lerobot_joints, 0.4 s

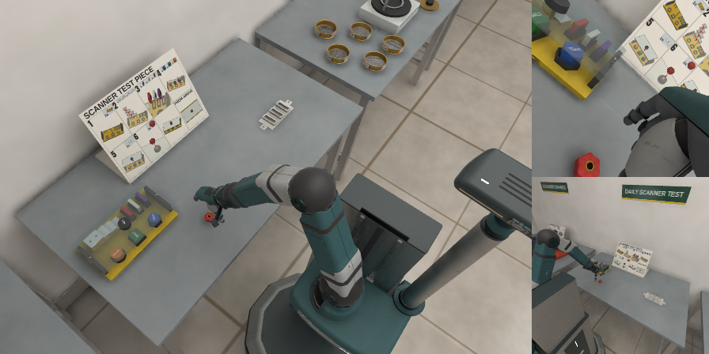R joints 93 20 128 -5 0, 50 -485 74, 0 0 -100, -5 -100 0, 72, tips 15 -12 123, 15 106 124, 6 44 75. Torso joints 572. Base. Camera 479 13 1301, -45 -29 -85, -61 79 5
{"j1.pos": 93.0, "j2.pos": 19.7, "j3.pos": 128.0, "j4.pos": -4.9, "j5.pos": 0.1, "grip.pos": 75, "thumb_x.pos": 14.8, "thumb_y.pos": -12.1, "thumb_z.pos": 123.0, "index_x.pos": 15.3, "index_y.pos": 105.7, "index_z.pos": 123.6, "middle_x.pos": 5.9, "middle_y.pos": 43.9, "middle_z.pos": 74.6, "t1.pos": 571.7, "forward.pos": 0.0, "left.pos": 0.0, "turn_left.pos": 0.0}

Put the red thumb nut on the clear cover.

{"j1.pos": 92.9, "j2.pos": 20.3, "j3.pos": 128.1, "j4.pos": -5.4, "j5.pos": 0.1, "grip.pos": 50, "thumb_x.pos": 14.8, "thumb_y.pos": 4.2, "thumb_z.pos": 124.7, "index_x.pos": 15.3, "index_y.pos": 87.7, "index_z.pos": 125.6, "middle_x.pos": 5.9, "middle_y.pos": 43.9, "middle_z.pos": 74.5, "t1.pos": 571.7, "forward.pos": 0.0, "left.pos": 0.0, "turn_left.pos": 0.0}
